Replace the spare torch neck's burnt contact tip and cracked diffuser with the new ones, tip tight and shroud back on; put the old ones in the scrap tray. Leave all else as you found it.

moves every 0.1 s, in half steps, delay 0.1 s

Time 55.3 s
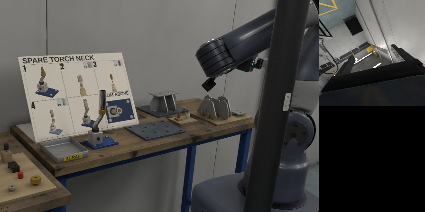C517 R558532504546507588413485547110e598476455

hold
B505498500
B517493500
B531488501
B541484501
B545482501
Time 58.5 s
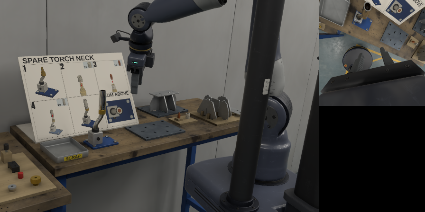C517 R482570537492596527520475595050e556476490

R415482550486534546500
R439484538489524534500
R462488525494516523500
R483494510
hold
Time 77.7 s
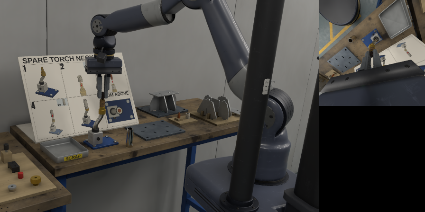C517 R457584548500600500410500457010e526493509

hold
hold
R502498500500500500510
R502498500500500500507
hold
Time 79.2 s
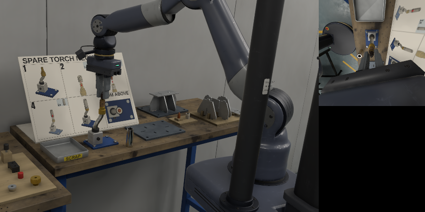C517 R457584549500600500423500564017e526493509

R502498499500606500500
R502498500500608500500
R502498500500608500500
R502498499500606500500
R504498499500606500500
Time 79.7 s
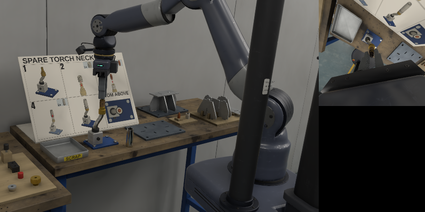C517 R457584549500600500513500599017e526493509

R504498501500606500500
R502498500500606500500
R502498499500606500500
R502500499500608500500
R502498500500606500500
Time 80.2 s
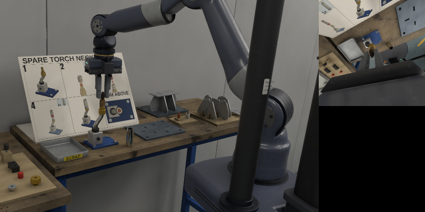C517 R457584548500600500591500542017e526493509

R502498500500608500500
R504498499500606500500
R504498499500606500500
R502498499500606500500
R502498499500606500500
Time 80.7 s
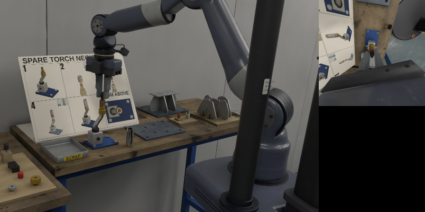C517 R457584549500600500584500445017e526493509

R502498500500606500500
R502498500500606500500
R502500499500598500500
R502498499500562500500
hold
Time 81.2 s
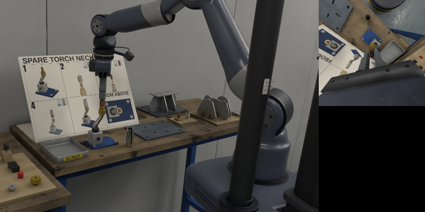C517 R457584548500600500505500400017e526493509

hold
R504500501502500500483
hold
R502498499500500500500
hold
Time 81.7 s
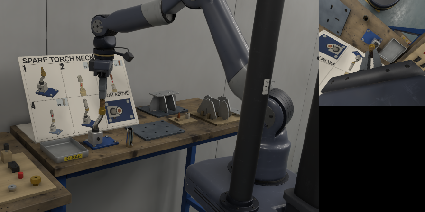C517 R457584548500600500501500400010e526493509

R502498500500492500500
R502498500500456500500
R502498500500416500500
R502498500500398500500
R502498500500394500500
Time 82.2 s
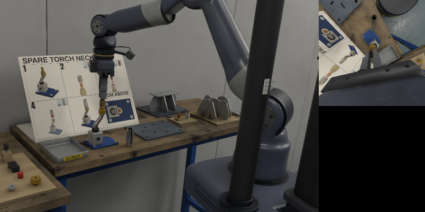C517 R457584548500600500543500410010e526493509

R502498500500394500500
R502498500500396500500
R502498500500394500500
R502498500500394500500
R502498500500394500500
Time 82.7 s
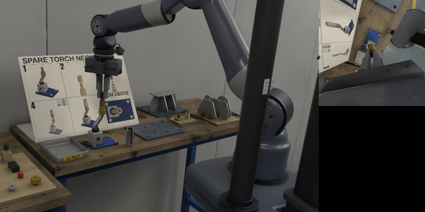C517 R457584548500600501599500488010e526493509

R502498500500394500500
R502498500500394500500
R502498500500396500500
R502498500500394500500
R502498500500394500500
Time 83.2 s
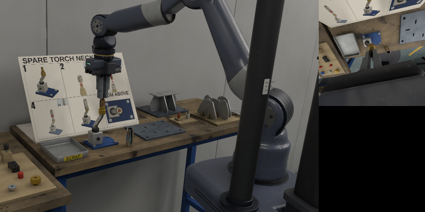C517 R457584548500600501564500577010e526493509

R502498500500394500500
R502498500500396500500
R502496500500392500500
R502496500500392500500
R502496500500394500500
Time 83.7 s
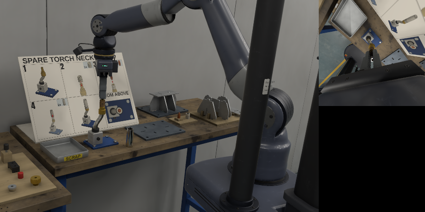C517 R457584548500600500468500595010e526493509

R502496500500396500500
R502496500500394500500
R502496500500394500500
R502496500500392500500
R502496500500394500500
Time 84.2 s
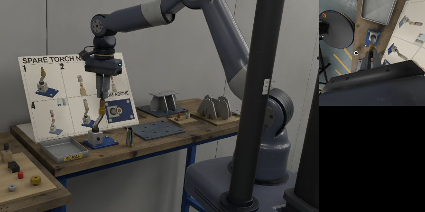C517 R457584548500600500403500525010e526493509

R502496500500394500500
R502496500500402500500
R502496500500438500500
R502496500500478500500
hold
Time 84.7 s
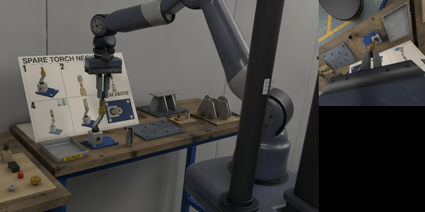C517 R457584548500600500413501450010e526493509

hold
R502498500500502500510
R502498500500502500507
hold
hold
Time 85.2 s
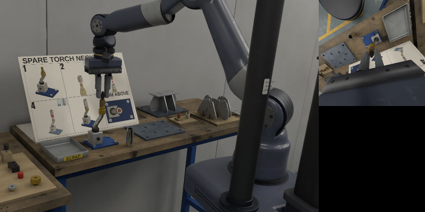C517 R457583548500600500414500450017e526493509

R504498499500508500500
R504498501500544500500
R502498500500584500500
R502498499500602500500
R502498499502606500500
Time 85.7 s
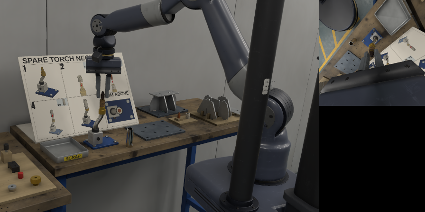C517 R457583549500600500401500490017e526493509

R502498499502608500500
R502498499500606500500
R502498500500606500500
R504498501500606500500
R504498499500606500500
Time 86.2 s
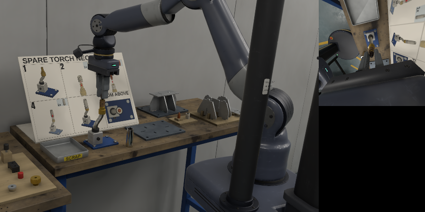C517 R457583549500600500439500579017e526493509

R502498499500606500500
R502498499500606500500
R502498500500606500500
R502498500500606500500
R502500500500608500500
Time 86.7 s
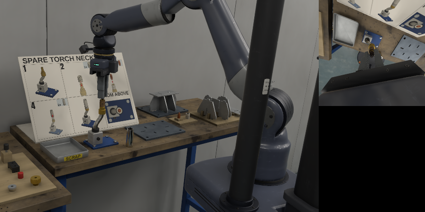C517 R457583549500600500534500594017e526493509

R502498499502606500500
R504498499502606500500
R504498499500606500500
R502498500500606500500
R502498500500604500500
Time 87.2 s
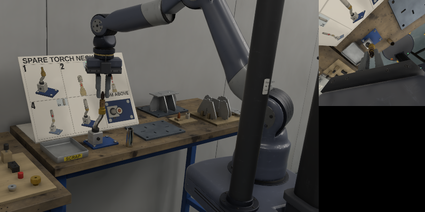C517 R457583548500600500598500521017e526493509

R502498499500606500500
R504498499500608500500
R502498499502606500500
R502498500502604500500
R502498500500604500500
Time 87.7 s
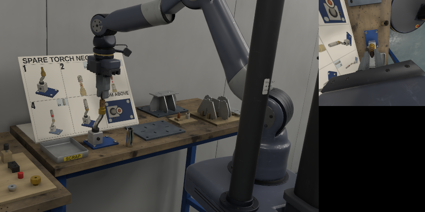C517 R457583548500600501570500429017e526493509

R502500500500608500500
R502500499500600500500
R502498499502560500500
R504498499502522500500
hold
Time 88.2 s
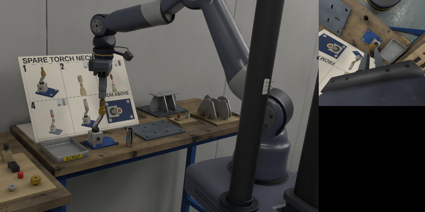C517 R457583549500600501501501400017e526493509

R502498500500500502483
hold
hold
hold
R502498500500492500500
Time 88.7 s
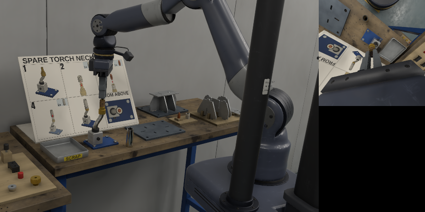C517 R457583548500600500500500400010e526493509

R502498500500454500500
R502498500500414500500
R502498500500398500500
R504498501500394500500
R504498501500394500500
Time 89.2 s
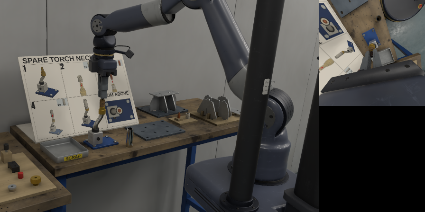C517 R457583548500600500559500419010e526493509

R502498500500394500500
R502498500500392500500
R502498500500392500500
R502498500500392500500
R502498500500394500500
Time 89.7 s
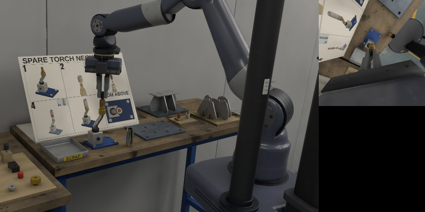C517 R457583548500600500600500507010e526493509

R502498500500394500500
R502498500500392500500
R502498500500392500500
R502498500500392500500
R502498500500392500500
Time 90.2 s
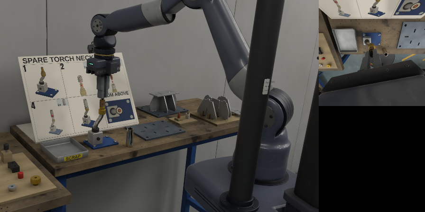C517 R457583548500600501548500588010e526493509

R502498500500392500500
R502498500500392500500
R502498500500394500500
R502498500500394500500
R502498500500394500500
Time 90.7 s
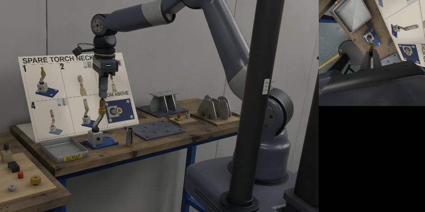C517 R457583548500600500451500587010e526493509

R502498500500392500500
R502498500500394500500
R502498500500394500500
R502498500500394500500
R502498500500392500500
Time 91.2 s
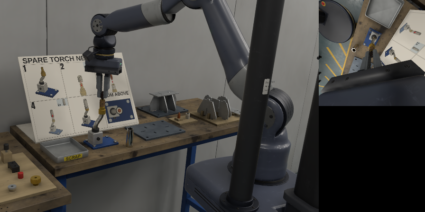C517 R457583548500600501400500506010e526493509

R502498500500400500500
R502498500500440500500
R502498500500478500500
hold
hold
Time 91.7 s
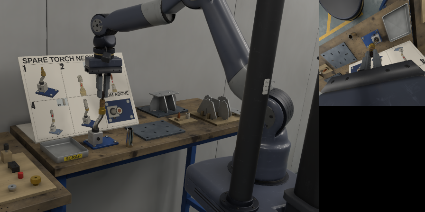C517 R457583548500600500414500450010e526493509

R502498500500502500510
R502498500500502500507
R504498499
hold
R502498499500508500500
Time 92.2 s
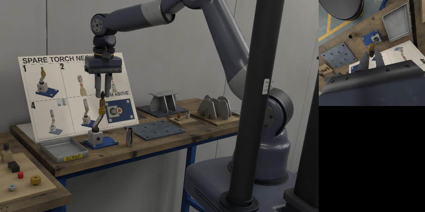C517 R457583549500600500413500450020e526493509

R502498499500544500500
R502498499500584500500
R504498501500602500500
R504498501500608500500
R502498499500606500500
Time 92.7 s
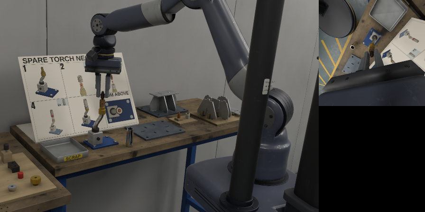C517 R457583549500600500401500511017e526493509

R502498499500606500500
R502498500500608500500
R502498500500606500500
R502500499500606500500
R502500499500606500500
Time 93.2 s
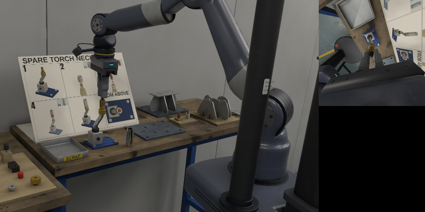C517 R457583549500600500456500590017e526493509

R504498499500606500500
R504498501500606500500
R502498500500608500500
R502498500500606500500
R502498499500606500500
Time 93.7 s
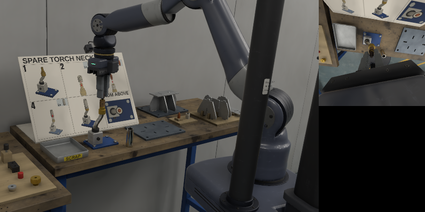C517 R457583549500600500553500585017e526493509

R504498499500606500500
R502498499500606500500
R502498500500604500500
R502498499500606500500
R504498499500608500500
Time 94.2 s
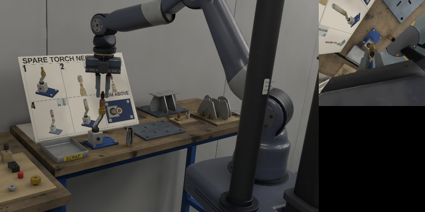C517 R457583549500600500600500501017e526493509

R502498499500606500500
R502498500500606500500
R502498500500606500500
R502498500500606500500
R502498499500606500500
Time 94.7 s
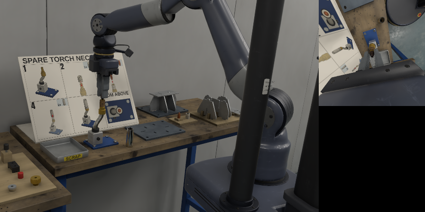C517 R457583549500600500554500416017e526493509

R502500499502598500500
R504498499502560500500
R504498499500520500500
hold
R502498500500500500483
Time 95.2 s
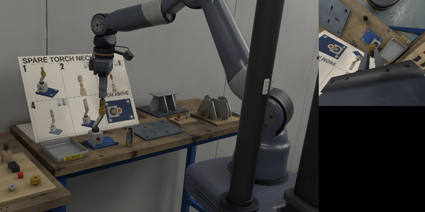C517 R457583548500600500500500400017e526493509

R502498500
hold
hold
R502500500500492500500
R502498500500456500500
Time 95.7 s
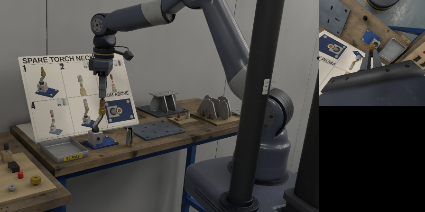C517 R457583548500600500501500400010e526493509

R502498500500416500500
R502498500500396500500
R502498500500394500500
R502498500500396500500
R502498500500394500500
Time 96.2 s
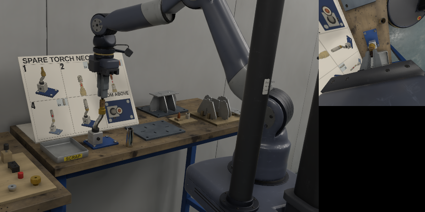C517 R457583548500600501574500432010e526493509

R502498500500394500500
R502498500498392500500
R502498500498394500500
R502498500500394500500
R502498500500394502500
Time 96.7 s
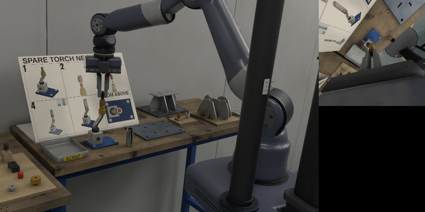C517 R457583548500600500597500525010e526493509

R502498500500392502500
R502498500500394500500
R502498500500394500500
R502498500500394500500
R502498500500394500500
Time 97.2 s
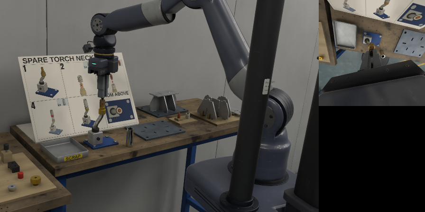C517 R457583548500600500530500595010e526493509

R502498500500394500500
R502498500500394500500
R502498500500394500500
R502498500500394500500
R502498500500394500500
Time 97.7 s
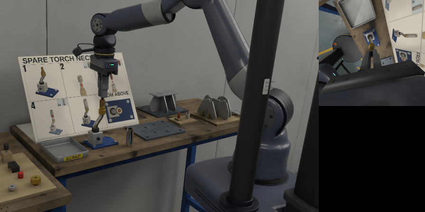C517 R457583548500600501436500577010e526493509

R502498500500394500500
R502498500500394500500
R502498500500396500500
R502498500500394500500
R502498500500400500500
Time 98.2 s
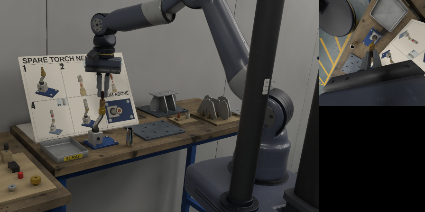C517 R457583548500600501401500487010e526493509

R502496500500438500500
R502494499
hold
hold
R504498501
hold
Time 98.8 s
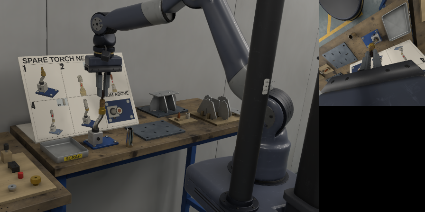C517 R457582548500600501413500452010e526493509

hold
R502498499
R502488499
R502472499
R497456495500508502500
R488444489501522504500
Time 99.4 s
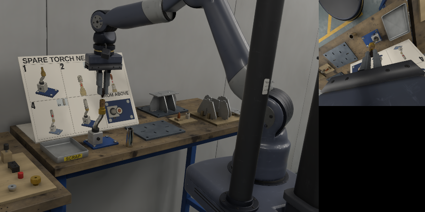C517 R457579548500600501412500452010e527492508

R476452481502540509500
R464480472501560513500
R457498466498572514500
R457504466498574516500
R459508469497576518500
